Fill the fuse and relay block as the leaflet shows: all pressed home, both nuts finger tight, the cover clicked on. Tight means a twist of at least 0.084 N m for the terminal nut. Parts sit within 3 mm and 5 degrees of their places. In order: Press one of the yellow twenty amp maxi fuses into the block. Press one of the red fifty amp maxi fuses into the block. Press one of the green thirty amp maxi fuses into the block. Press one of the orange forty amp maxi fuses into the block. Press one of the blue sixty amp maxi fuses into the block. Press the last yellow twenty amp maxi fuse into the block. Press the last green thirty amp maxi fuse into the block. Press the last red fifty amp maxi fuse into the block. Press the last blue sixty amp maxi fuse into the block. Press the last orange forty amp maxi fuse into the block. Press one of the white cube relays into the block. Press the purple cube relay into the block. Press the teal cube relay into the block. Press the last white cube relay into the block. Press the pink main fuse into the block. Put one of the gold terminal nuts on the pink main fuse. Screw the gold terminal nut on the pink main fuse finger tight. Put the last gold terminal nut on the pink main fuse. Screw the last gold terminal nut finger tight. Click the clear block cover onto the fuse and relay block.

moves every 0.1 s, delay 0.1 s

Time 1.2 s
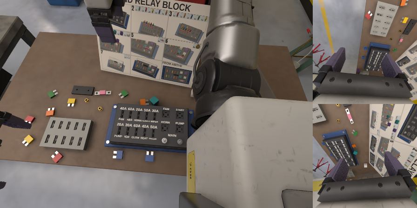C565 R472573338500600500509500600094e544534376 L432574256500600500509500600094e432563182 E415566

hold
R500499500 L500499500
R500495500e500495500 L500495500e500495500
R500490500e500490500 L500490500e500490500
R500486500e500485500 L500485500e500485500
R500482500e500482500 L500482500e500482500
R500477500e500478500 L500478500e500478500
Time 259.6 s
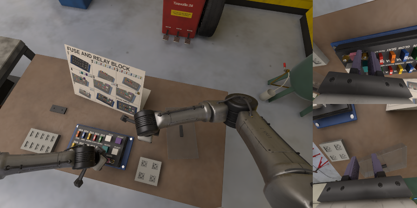C569 R490667281500600500522500598035e571624293 L434688254500600500408500539020e368596236 E489569

L500500500500439500500
L500500500500440500500
L499500500500440501500
L500500500500440500500
L500500500500439500500e500510486
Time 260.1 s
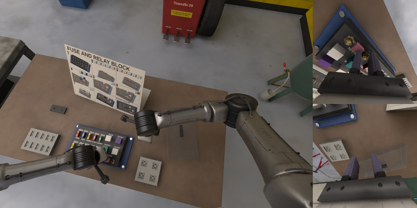C569 R490667281500600500522500598035e571624293 L434688254500600500423500436020e367604226 E489569

L500500500500439500500
L500499501500440500500
L500500500500440500500
L500500499500440500500
L500500500500439500500e502510488
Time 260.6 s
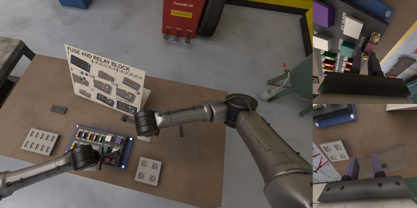C569 R490667281500600500522500598035e571624293 L434688254500600500521500402020e367610219 E489569

L500500500500439500500
L500500500500440500500
L500500500500440500500
L500500500500439500500
L500500500500439500500e504509489
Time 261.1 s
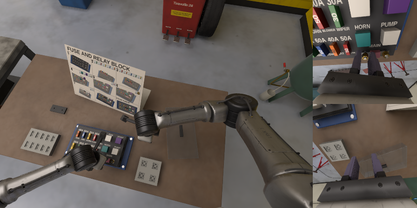C569 R490667281500600500522500598035e571624293 L434688254500600500596500473020e369615212 E489569

L500500500500440500500
L500500500500440500500
L500501500500439500500
L501501500500440500500
L500500500500444500480e506510489
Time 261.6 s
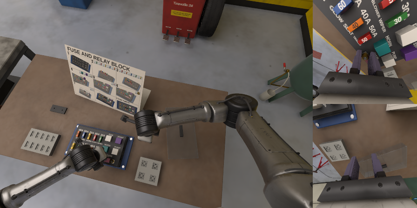C569 R490667281500600500522500598035e571624293 L434688254500600500568500573020e372621205 E489569

L500500500500464500500
L499500500500485500500
L500500500
hold
hold
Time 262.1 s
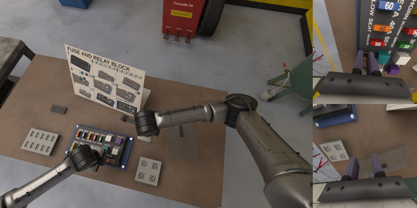C569 R490667281500600500522500598035e571624293 L433688254500600500530500595012e373623203 E489569

hold
hold
L501500500500525500500
L501500500500549500500
L501500500500560500500
L500500500500560500500
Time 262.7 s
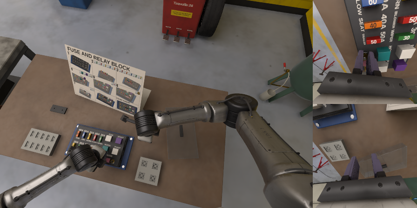C569 R490667281500600500522500598035e571624293 L434688254500600500561500580012e372621205 E489569

L500500500500560500500e493487515
L500500499500560500500
L500500499500561500500
L500500499500561500500
L499500499500561500500
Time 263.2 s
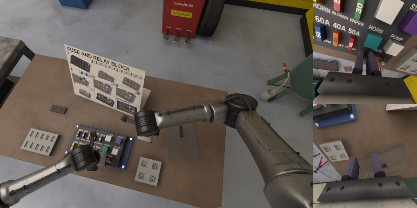C569 R490667281500600500522500598035e571624293 L434688254500600500596500473012e368614214 E489569

L499500499500560500500e496487515
L499500499500560500500
L499500500500560500500
L499500500500561500500
L498500500500561500500
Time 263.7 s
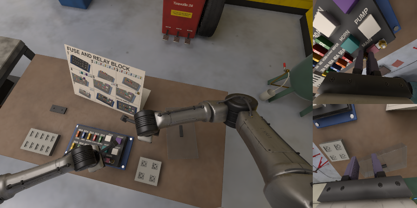C569 R490667281500600500522500598035e571624293 L434688254500600500531500405012e367609219 E489569

L498500500500561501500
L498500501500560501500e500487517
L498500501500560500500
L499500501501560500500
L499500501501561500500
